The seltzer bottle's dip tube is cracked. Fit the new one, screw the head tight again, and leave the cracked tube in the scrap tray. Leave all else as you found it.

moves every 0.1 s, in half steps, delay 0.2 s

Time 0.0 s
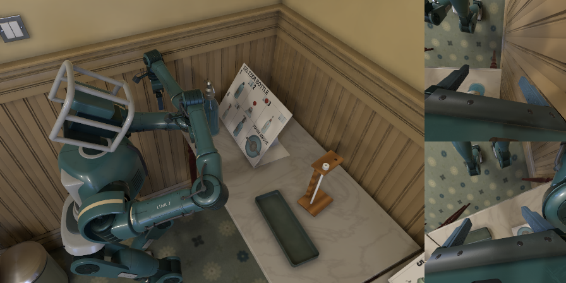C547 R483705437500600500475500597110e498674367 L437723526500600500474500597110e474701470

hold
R500496500 L500496500
R500482500e500482500 L500482500e500482500
R500466500e500464500 L500466500e500464500
R500454500e500456500 L500454500e500454500
R500448500e498454501 L500448500e501452502
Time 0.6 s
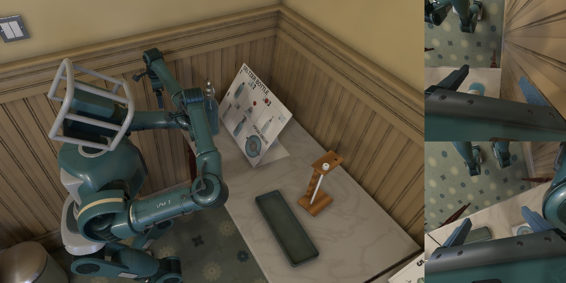C547 R483701437500600500475500597110e497670367 L437718526500600500474500597110e474697470

R500452500e498456501 L500452500e501456502
R500460500e500460500 L500460500e500460500
R500462500e500460500 L500462500e500462500
R500466500e502462499 L500466500e499464498
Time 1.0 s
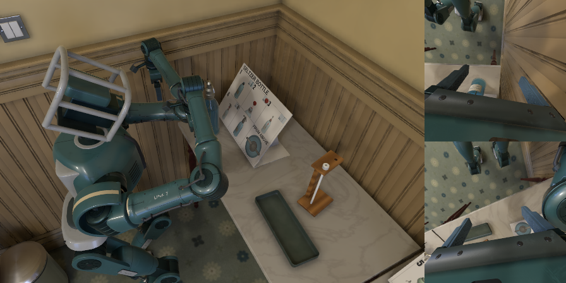C547 R483691437500600500475500597110e497660367 L437708526500600500474500597110e474687470

R500476500e504470498 L500476500e501472497
hold
hold
L500500500
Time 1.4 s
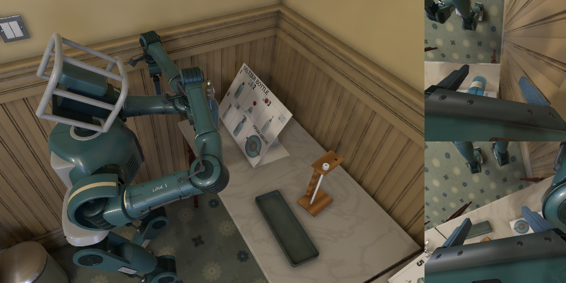C547 R483685437500600500475500597110e498654367 L437703526500600500474500597110e474681470

hold
hold
B500499501
B503496507
B507491516
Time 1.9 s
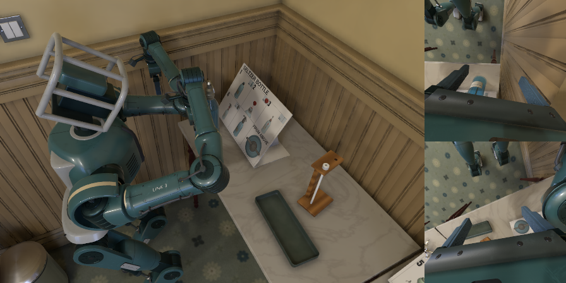C547 R483686437500600500475500597110e498654367 L437703526500600500474500597110e474681470

B510486526
B514481535
B518476543
B521473550
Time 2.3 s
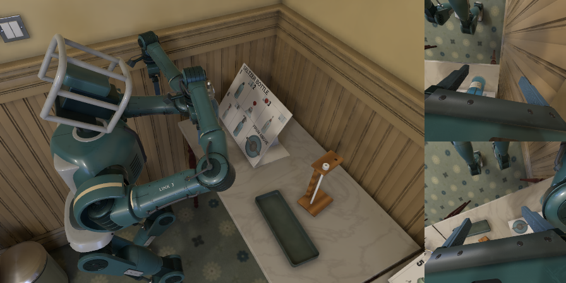C547 R486686439500600500469500595110e506654370 L434703525500600500469500595110e475681471

R502500499 B523470555
B525468559
B526467562
B526466563
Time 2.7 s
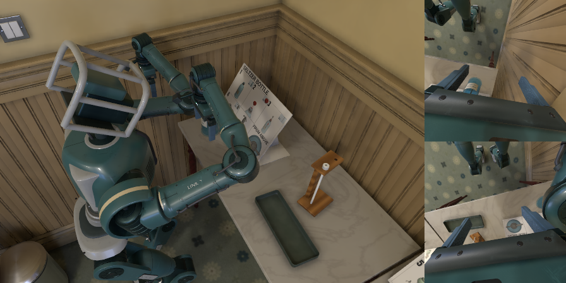C547 R494685443500600500454500589110e525654379 L429703519500600500454500589110e478681473

B525467562
B525468560
B523470556
B521473550
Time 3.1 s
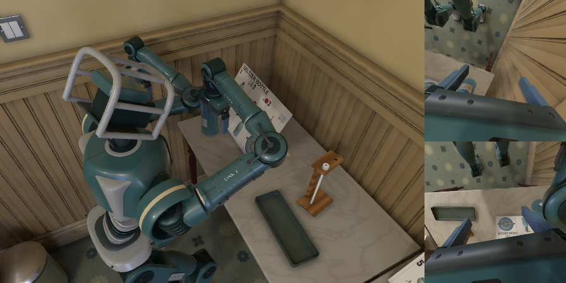C547 R501685450500600500438500578110e545654393 L423703512500600500438500578110e480681477

B518477543
B514481535
B510486526
B506491517
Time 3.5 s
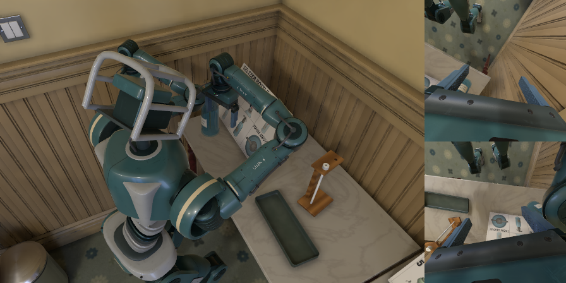C547 R507685456500600500427500568110e557654405 L420703506500600500427500568110e481681479

B503496507
hold
hold
hold
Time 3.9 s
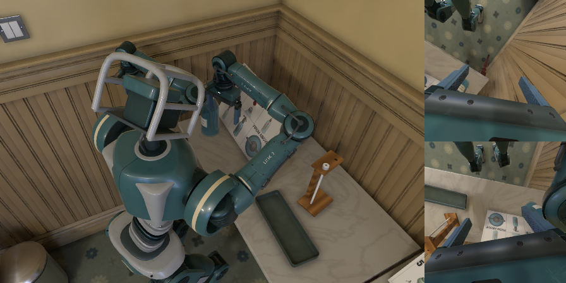C547 R508685458500600500424500565110e559654408 L419703504500600500424500565110e482681480

hold
hold
hold
L493494499501500502500
L481484497500502506500
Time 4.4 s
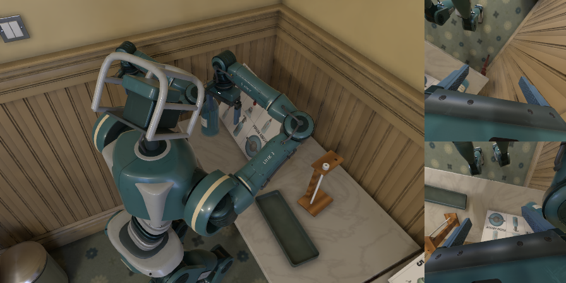C547 R508685458500600500424500565110e559654408 L419703504500600500424500565110e481681480

L469472493501502513500e486500519
L456460488499502518500e483504527
L447450481497502523500e475502534
Re502494499 L439438473495502526500e470498538
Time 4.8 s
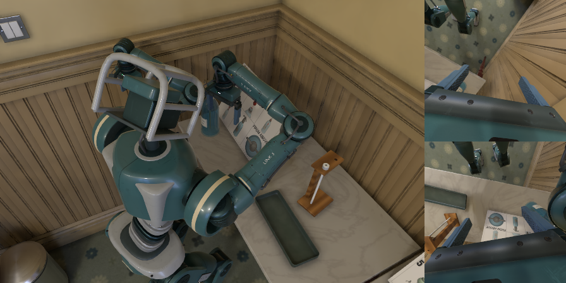C547 R508685458500600500424500565110e559654408 L412697503491600500425493566110e479681483

L436430460493500529500e465498541
L437420446488498533500e458502545
Re499496498 L444408432482496536500e451500549
L456404419478492535500e446498546
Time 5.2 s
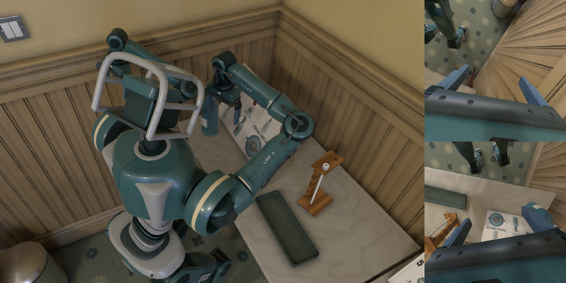C547 R508685458500600500424500565110e559654408 L399681494470595494428481567110e471680492

L473404407474486532500e439498547
L494402401469482530500e433498547
Re502500504 L517408395466478527500e430500544
L542420398465472521500e427502539
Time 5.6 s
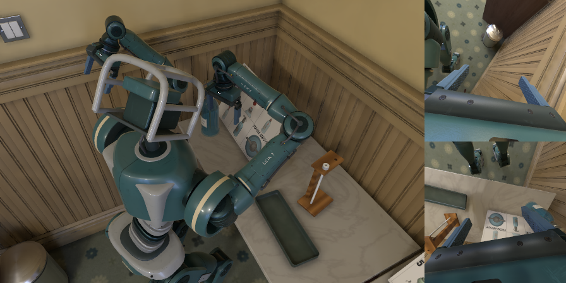C547 R508685458500600500424500565110e559653408 L393659474449582473428476565110e457679502

L568430407466466516500e426504535
L586444419468464511500e426504531
L597460436472462505500e426504526
L605476456477462501500e426502520
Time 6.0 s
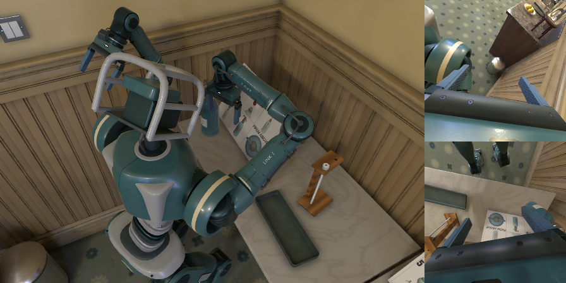C547 R508685458500600500424500565110e559654408 L407644453450565443417481552110e442679510

L608490473481462497500e432504518
L603502488485464495500e437502511
L593510500490466496500e443502508
L580516510493470494500e450504505
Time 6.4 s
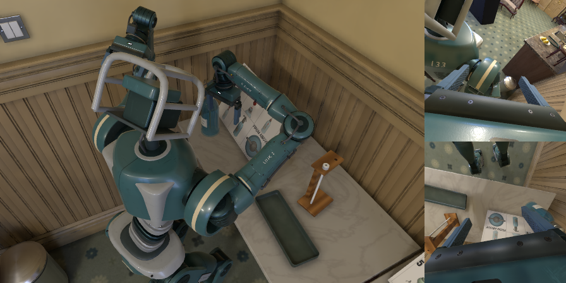C547 R508685458500600500424500565110e559654408 L431641447469555423405488530110e427679513

L564518514496476495500e456500503
L549518514498482496500e468504502
L533512512501488497500e477500501
L518508506501492497500
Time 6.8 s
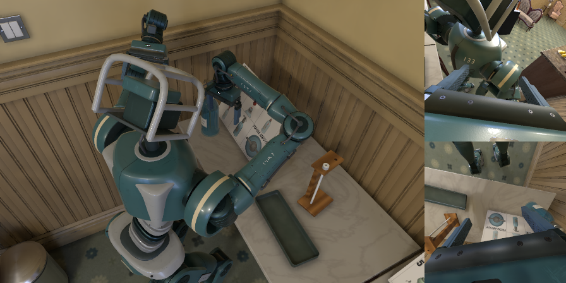C547 R508685458500600500424500565110e559654408 L445644450485553416401492512110e418680514

L505502502
hold
hold
hold
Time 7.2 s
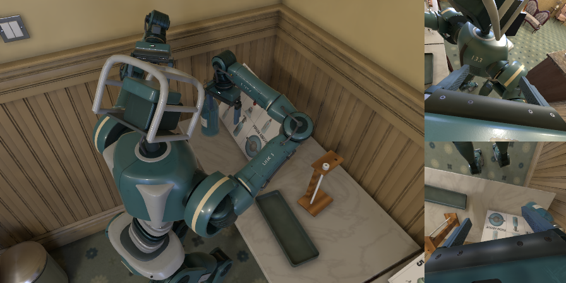C547 R508685458500600500424500565110e559655408 L447645451489554416401493509110e416680514

R502510506500506504500e505498491 L512510504503496503500
R503522512500514511500e509498485 L525522507509492505500
R507534521501520519500e517514489 L539532510513488505500
R506542526501526523500 L548538512518484506500
R507544527501528523500 L552542515518482508500
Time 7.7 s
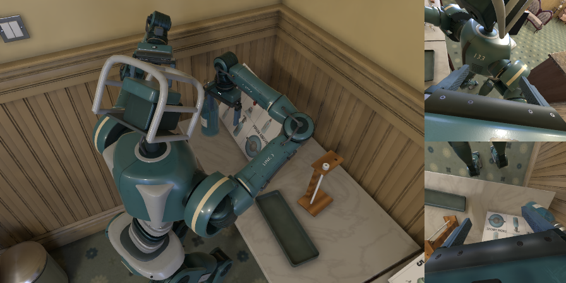C547 R508689460495600500429496570110e561656406 L451649452491557418401490504110e417680514

R505544528501528523500 L550540516518482508500
R506544530502528525500 L547538519519482505500
R506544530502528525500 L546538522519482505500
R506544530502530525500e518554490 L546538527518482508500
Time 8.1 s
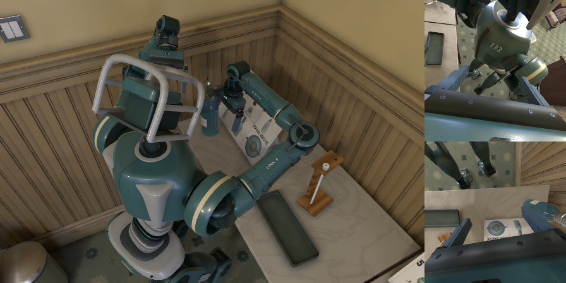C547 R509698466476597504448484584110e566666405 L462658456498567426402485489110e420679513

R504542531501530523500e516554491 L543538530518482508500e497486499
R502540532501528523500 L542534533518482506500e482470499
R500538532502528525500 L539532536519482505500e480466498
R503538533502528525500 L536534539520482507500e488472496
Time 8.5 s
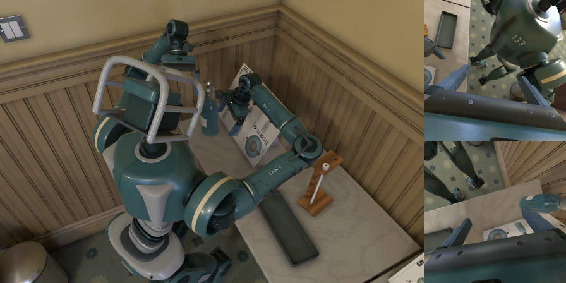C547 R510708473460591511472476593110e569677403 L472666462503577436405482474110e419676513

R505538533501528523500 L535532542518482508500e490474496
R501536534501528523500 L533530547518482506500e492476497
R499536535501528523500 L531528550519482505500e494474496
R499536535504530524500 L530530551519482505500e496474495
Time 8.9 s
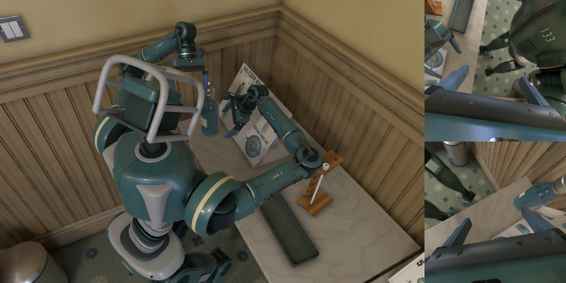C547 R511717480447582521497473596110e571687401 L480674472506585448411481458110e417671512

R499536533502530525500 L529530553520482507500e498474494
R499532533501528523500 L526526558520482507500e500474494
R497532536501528523500 L523526562518482508500e500474494
R498532538502528525500 L522526563518482506500e504482494
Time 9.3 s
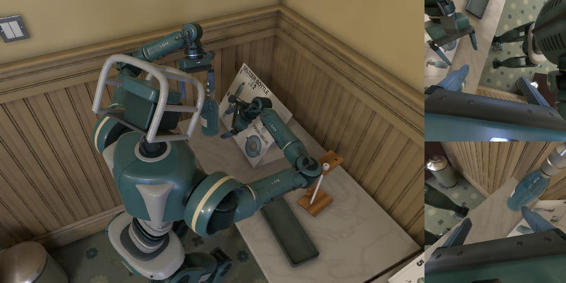C547 R510724488439571535524475594110e571696399 L486680484507592462419483444110e417665511

R496532538502528525500 L520524565519482505500e506482493
R496532538501528523500 L518522570520482507500e508478492
R496530536501528523500 L517520573520482507500e513484495
R496530536501530523500 L515520574520484507500e516494498
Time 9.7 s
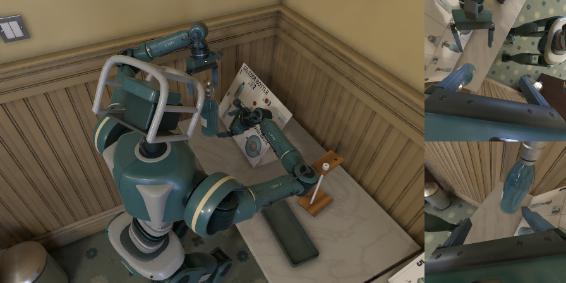C547 R509732496436559549548481586110e569705399 L491686498506597476428488431110e418660510

R496530538501530523500 L512520575518484506500e517498499
R495530539503528523500 L510518576518482506500
R494528537503526523500 L508518572518484506500
R496520528501520517500 L507512553513488505500
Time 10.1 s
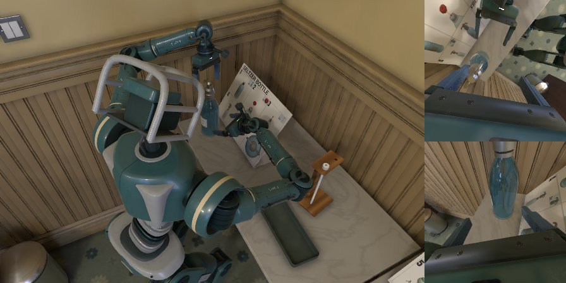C547 R508738505438547563568492573110e566712399 L494690515503599490439494421110e422659509

R498512516500514511500 L505508533508494503500
R499508507500508506500 L501504519504496500500
R499504503 L501502508
hold
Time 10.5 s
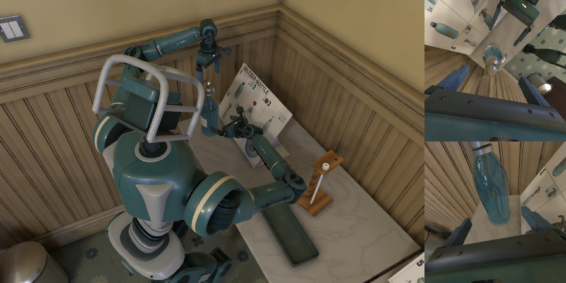C547 R507742510443540572578500563110e564716400 L495692526500600499445499417110e425659509

hold
hold
R489508515 L498516501501502502460
R474518532 L498534501501504502460
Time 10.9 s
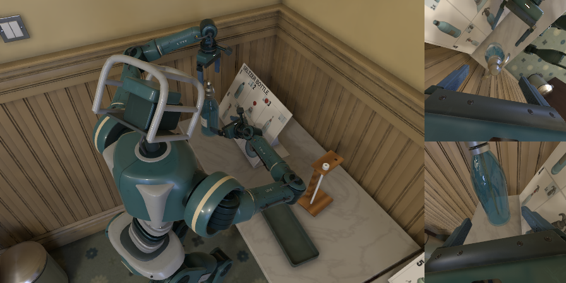C547 R507743510443539572578500562110e563716400 L495693526500600499446499416110e425659509

R459528552 L499556503500504500462
R452534563 L499566503499506498500
R452534563 L499566503
R460528555 L500556500500504500500
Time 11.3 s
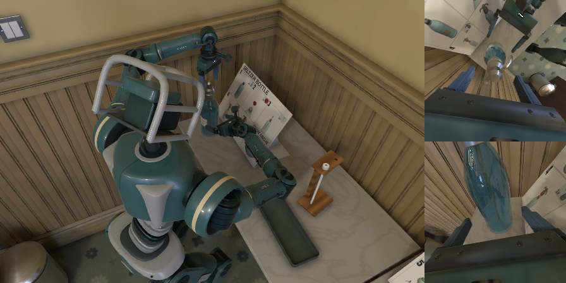C547 R499748521442540572578500563110e553719410 L494704527500600499443499418077e423664511

R471520536 L502536499
R486510519 L500518500
R497502508 L500506500
R499502503 L500504500
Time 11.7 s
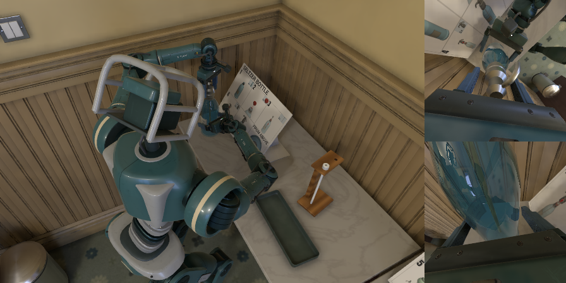C547 R492753529443539572578500562110e542722417 L494712527500600499441499419066e422668512

hold
hold
R500500500
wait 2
R500500500500500500460 L500500500500500500460
R500500500500500500460 L500500500500500500460
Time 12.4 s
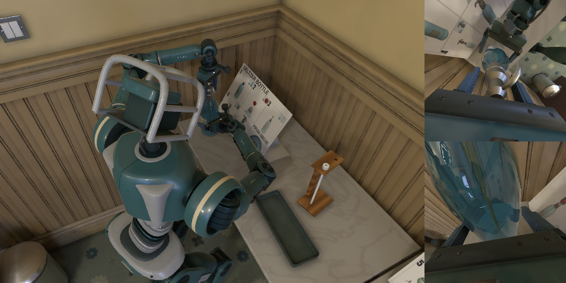C547 R492753530443540572578500562110e542722418 L494713527500600499441499419066e422669512

R500500500500500500460 L500500500500500500460
R500500500500500500460 L500500500500500500460
R500500500500500500460 L501500502502500499460
R500500500500500500490 L501500502500500500490
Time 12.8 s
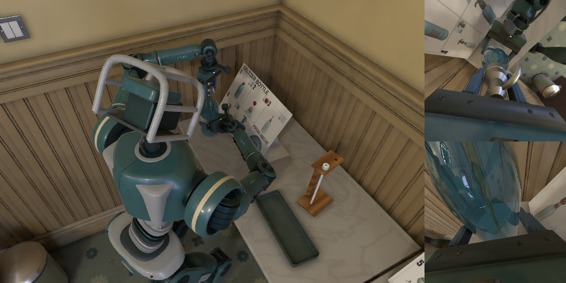C547 R492753530443540572578500562087e542722418 L494713527500600499441499419045e422669512

R500500500500500500490 L503500501500492500490
R500500500500500500490 L502500499500476500490
L502500499500452500500e499490498
L500500500500426500500
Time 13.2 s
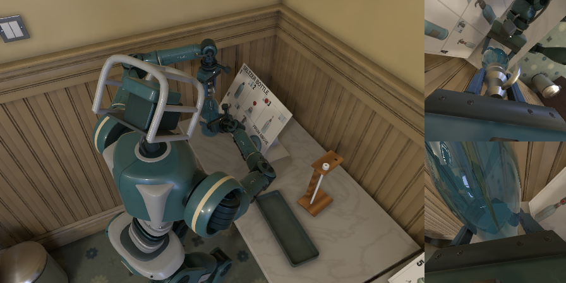C547 R492753529442540571578500563087e542722418 L494713527500600499444499417044e422668512

L500500500500414500500
L501500502500412500500
L503500501500420500500
L503500501500434500500
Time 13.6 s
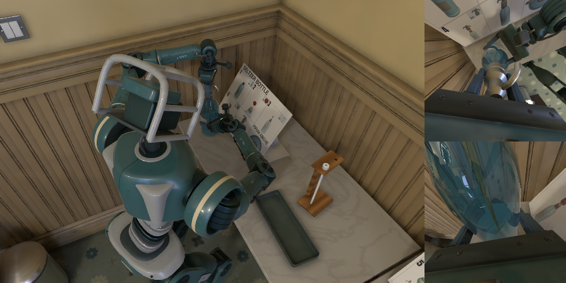C547 R492753530442540572578500563087e542722418 L494713527500600499494499400044e421667512

L501500502500452500500
L501500502500474500500
L501500502500490500500
hold
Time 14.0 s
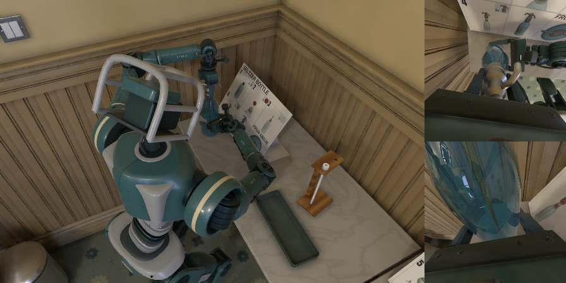C547 R492753530443540572578500562087e542722418 L494713527500600499537499407044e421667512

hold
L503492501500498500540
L502482499500498500540
L503468497502500499540
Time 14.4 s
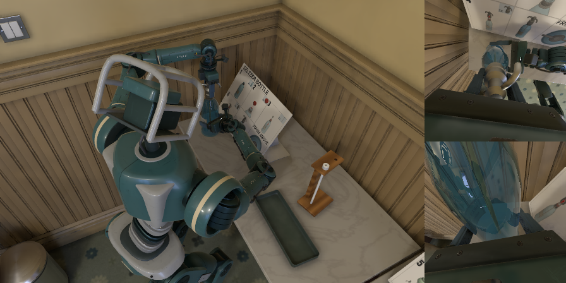C547 R492753530443540572578500562087e542721418 L495713527500600499539499408046e421666512

L501466493500500500540
L504470490500500500540
L502478484500500500537
L485488474
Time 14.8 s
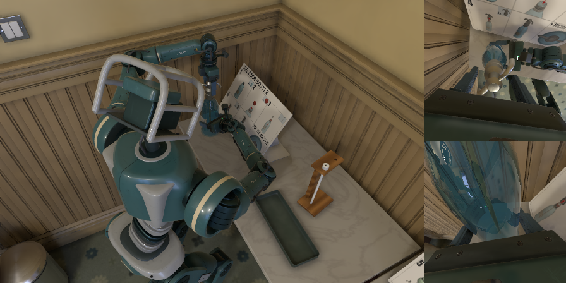C547 R492753530443540572578500562087e542722418 L495706526501600500539499408082e422664511

L468496464500502500500e465492499
L467498442
L479500424500502500500
L509500423
